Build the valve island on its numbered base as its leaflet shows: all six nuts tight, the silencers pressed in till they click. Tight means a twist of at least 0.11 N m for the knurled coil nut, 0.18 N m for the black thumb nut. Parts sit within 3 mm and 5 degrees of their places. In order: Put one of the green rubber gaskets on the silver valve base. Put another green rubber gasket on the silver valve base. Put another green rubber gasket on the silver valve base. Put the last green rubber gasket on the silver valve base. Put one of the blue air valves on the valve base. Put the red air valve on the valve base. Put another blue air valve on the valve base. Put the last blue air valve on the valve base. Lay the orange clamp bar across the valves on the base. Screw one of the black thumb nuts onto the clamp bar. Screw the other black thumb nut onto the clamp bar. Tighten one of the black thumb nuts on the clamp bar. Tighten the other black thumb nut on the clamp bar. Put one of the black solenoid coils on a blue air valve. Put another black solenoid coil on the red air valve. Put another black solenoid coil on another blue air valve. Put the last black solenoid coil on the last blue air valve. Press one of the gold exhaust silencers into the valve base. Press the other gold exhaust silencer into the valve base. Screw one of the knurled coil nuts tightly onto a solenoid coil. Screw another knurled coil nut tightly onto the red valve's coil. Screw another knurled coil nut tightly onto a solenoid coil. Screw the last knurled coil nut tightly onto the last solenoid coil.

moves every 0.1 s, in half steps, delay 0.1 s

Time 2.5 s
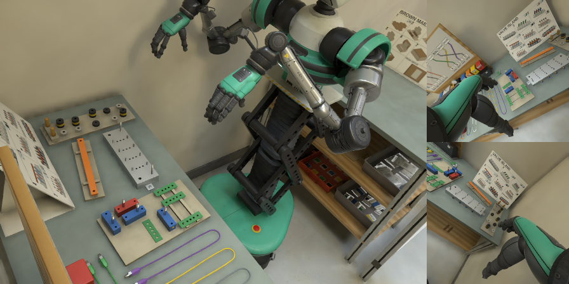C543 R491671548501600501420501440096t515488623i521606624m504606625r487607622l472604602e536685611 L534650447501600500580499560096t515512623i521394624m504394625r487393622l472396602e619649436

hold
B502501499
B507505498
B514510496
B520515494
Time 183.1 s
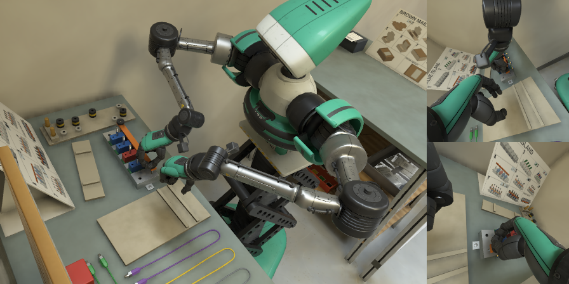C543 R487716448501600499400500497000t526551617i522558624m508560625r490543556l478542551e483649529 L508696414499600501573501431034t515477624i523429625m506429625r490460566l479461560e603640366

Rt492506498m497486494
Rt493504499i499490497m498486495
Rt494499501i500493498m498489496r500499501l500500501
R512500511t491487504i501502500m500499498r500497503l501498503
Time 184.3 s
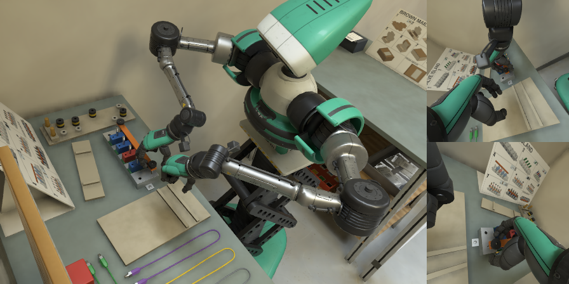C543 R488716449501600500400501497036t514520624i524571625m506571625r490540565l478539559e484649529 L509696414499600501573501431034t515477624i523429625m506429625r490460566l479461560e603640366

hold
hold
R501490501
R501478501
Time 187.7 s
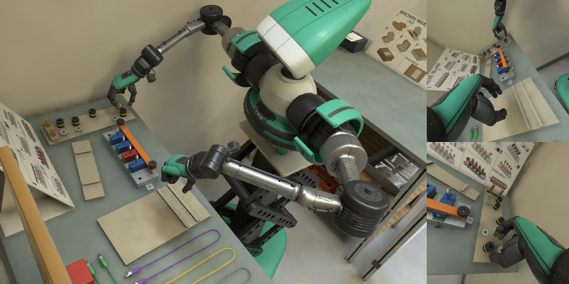C543 R451719524501600499404501472034t515522624i524571625m506571625r490540566l479539560e525658599 L509696414499600501573501431034t515477624i523429625m506429625r490460566l479461560e603641366

R500500500
R499510501501500501500
R499520501
R499530501
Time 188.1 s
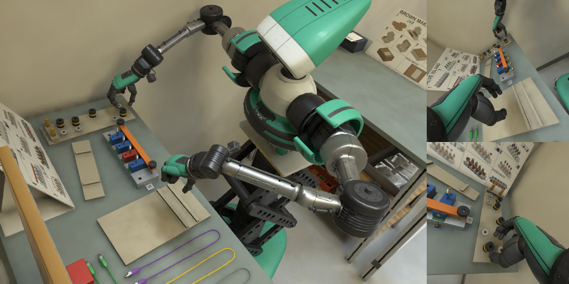C543 R451721524501600500404501472034t515522624i524571625m506571625r490540566l479539560e524658599 L509696414499600501573501431034t515477624i523429625m506429625r490460566l479461560e603641366

R499536501
R499532501503500500500
R500522500
hold
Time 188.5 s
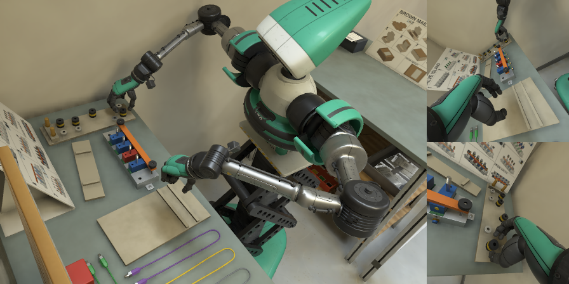C543 R451727524501600501404501472034t515522624i524571625m506571625r490540566l479539560e523657598 L509696414499600501573501431034t515477624i523429625m506429625r490460566l479461560e603641366

R501504501
hold
hold
hold
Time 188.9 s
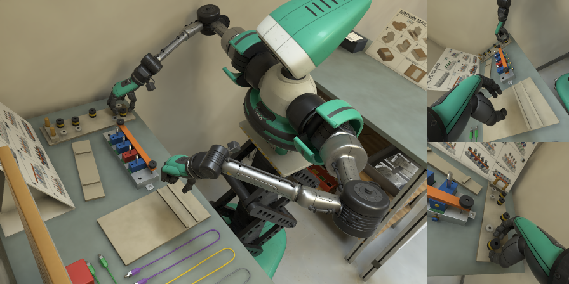C543 R451728524501600501404501472034t515522624i524571625m506571625r490540566l479539560e523657598 L509696414499600501573501431034t515477624i523429625m506429625r490460566l479461560e603641366

Rt500502500i500498500m500498500
Rt500504500i500495500m500496500
Rt500504500m500496500
Rt500504500i500495500m500496500
Rt500504500i500495500m500496500
Rt500504500i500495500m500496500
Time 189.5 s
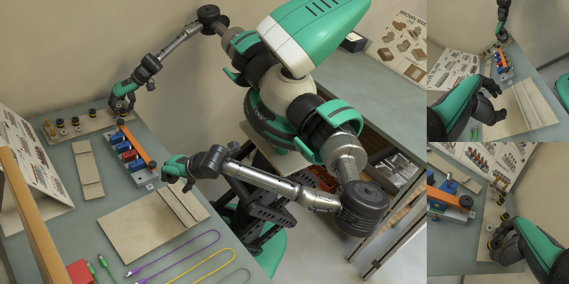C543 R451728524501600501404501472023t515527624i524565625m506566625r490540566l479539560e523657598 L509696414499600501573501431034t515477624i523429625m506429625r490460566l479461560e603641366

Rt500504500i500495500m500496500
Rt500499500i499500500m500496500
Ri500501500m500495500
Rt500504499i500497499m500500499
